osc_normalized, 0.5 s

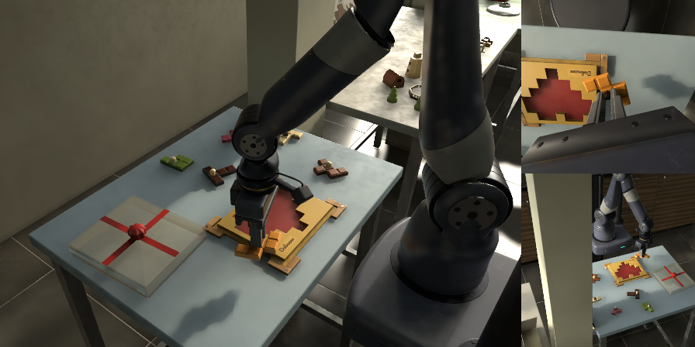R 349 142 70, 0 0 -100, -34 94 0, 13. Base. Camera 2 622 660, 46 -65 -60, -81 -58 0

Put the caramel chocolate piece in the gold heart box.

[-0.002, -0.166, -0.008, 0.003, 0.001, -0.528, 0.83, 0.000, 0.000, 0.000]
